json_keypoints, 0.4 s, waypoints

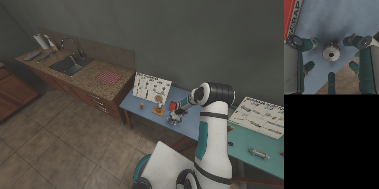R 511 172 63, 0 -1 -100, -98 21 0, 86, tips 0 -51 147, 49 -16 147, 30 42 147, -30 41 147, -48 -16 147. Base. Camera 6 229 982, 52 33 -79, 54 -84 0
{"arm": {"points": [510.4, 172.9, 183.2, 562.6, 161.1, 63.4, 458.6, 183.2, 63.0], "thumb": [0.0, -50.9, 146.5], "index": [48.9, -15.9, 146.7], "middle": [30.3, 41.6, 146.9], "ring": [-29.9, 41.3, 146.8], "little": [-48.2, -15.9, 146.9]}, "base": [0.0, 0.0, 0.000]}

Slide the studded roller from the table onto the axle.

{"arm": {"points": [509.9, 173.4, 146.8, 545.6, 165.1, 26.9, 474.6, 180.2, 26.7], "thumb": [0.0, -32.6, 146.6], "index": [31.2, -9.9, 146.8], "middle": [19.4, 26.4, 146.9], "ring": [-19.3, 26.2, 146.9], "little": [-30.4, -9.5, 146.9]}}
